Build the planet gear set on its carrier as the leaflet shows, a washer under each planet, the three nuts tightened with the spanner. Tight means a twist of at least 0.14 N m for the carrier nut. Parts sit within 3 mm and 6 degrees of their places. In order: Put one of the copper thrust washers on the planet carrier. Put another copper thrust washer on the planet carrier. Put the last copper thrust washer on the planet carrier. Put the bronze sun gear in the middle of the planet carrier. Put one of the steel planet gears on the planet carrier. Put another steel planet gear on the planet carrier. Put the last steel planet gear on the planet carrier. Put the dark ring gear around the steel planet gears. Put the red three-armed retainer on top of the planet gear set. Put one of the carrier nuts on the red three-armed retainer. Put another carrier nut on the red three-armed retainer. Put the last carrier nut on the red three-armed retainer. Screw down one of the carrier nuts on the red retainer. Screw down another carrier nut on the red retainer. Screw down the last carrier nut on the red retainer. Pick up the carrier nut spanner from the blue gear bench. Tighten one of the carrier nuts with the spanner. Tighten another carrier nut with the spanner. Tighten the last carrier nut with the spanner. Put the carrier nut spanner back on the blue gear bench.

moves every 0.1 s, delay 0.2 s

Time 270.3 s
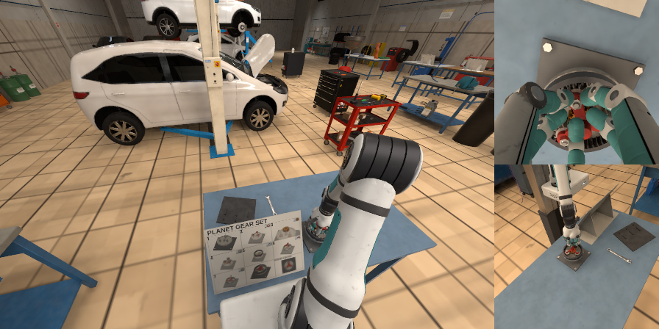C539 R587695361500600499535501594021t500481646i519494647m511516647r489515646l482494647e560549310

R500499499500449500500
R500499499501449500500
R500499499500449500500
R500499499500449500500
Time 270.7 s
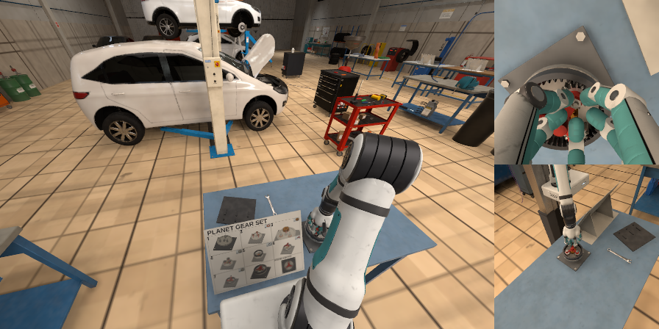C539 R587695361500600499459501591021t500481646i519494647m511516647r489515646l482494647e560549309

R500499499500449500500
R500499499500449500500
R500499499500449500500
R500500499500449500500
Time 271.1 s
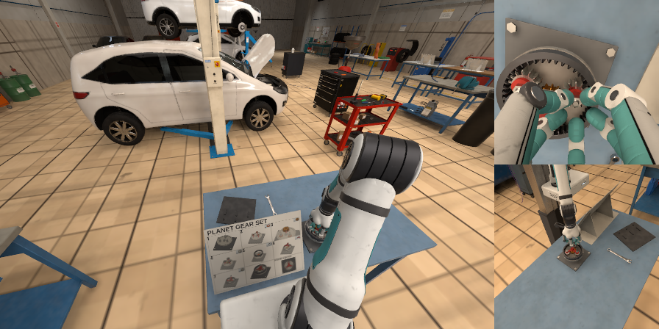C539 R587695361500600500407500536021t500481646i519494647m511516647r489515646l482494647e560548309

R500500499500449500500
R500501500501453500500
R500502500501459500500
R500504499500470500500
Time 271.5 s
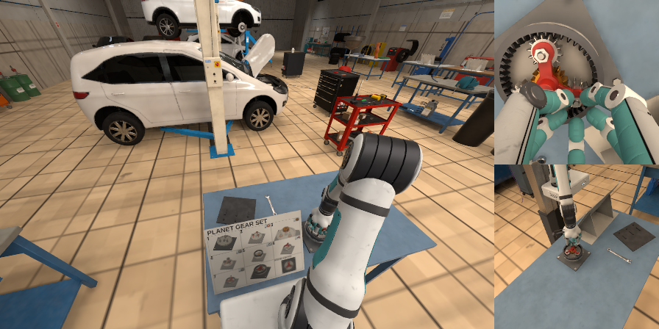C539 R587695361500600500408500461021t500481646i519494647m511516647r489515646l482494647e560549310

R499507498500486500500
R499507498t500502500i496501499m498497500r502498500l503501500
R500504499500500500500t500504500i494502499m497496500r503497500l505502500
Rm497495500r503497500
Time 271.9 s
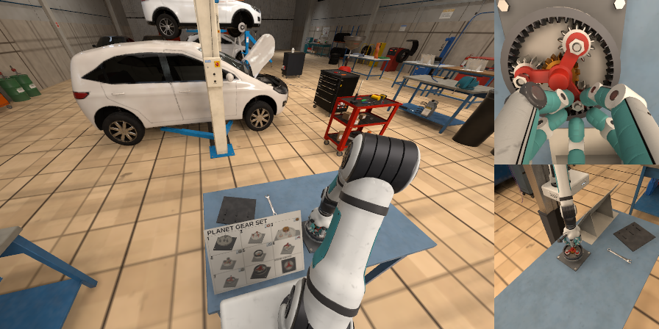C539 R587698361500600500434500425021t500482646i518494647m511516647r489515646l482494647e561550311

Rt500503501i496501500r503496500l504501500
Rt500500499i498501499m498497498r501498499l503501498
Rt500501499i495502497m496495496r503496497l505502497
Rr502497497
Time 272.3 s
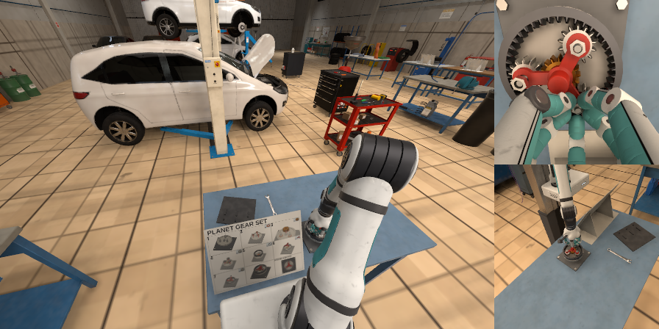C539 R587698361500600500434501425012t500486646i514496647m509512647r492511647l487496647e561550312

Ri495502497
Rm498496497
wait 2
R500500499500522500500
R500500499500543500500
R500500499500551500500
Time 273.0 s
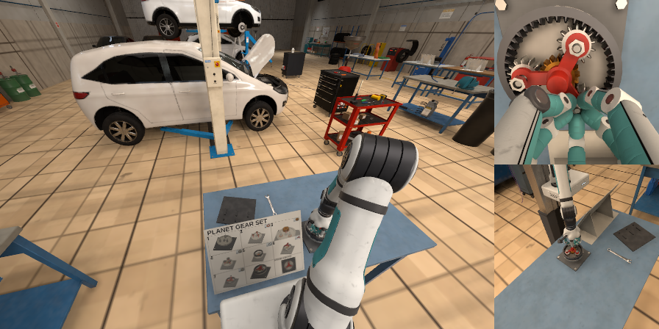C539 R587698361500600500434500425010t500486645i514495646m508511645r493510645l488496646e561550312

R499500499500552500500t500501499m497498499l504500497
R499500499500552500500
R500501499500552500500i496503497m498500500l506497497
R500501499500552500500m498498498l506498498
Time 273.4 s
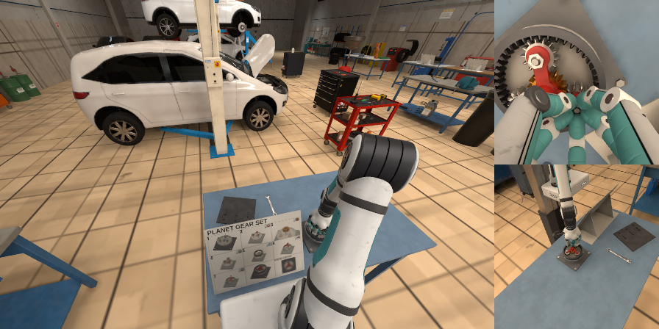C539 R587698361501600500400501494009t500486645i513494646m508509645r493510644l487499646e561550312

R501500498500552500500l506495498
R501500498500552500500l506492498
R500501498500553501500i497502499l503495500
R500501498500552501500i497501499l501500500
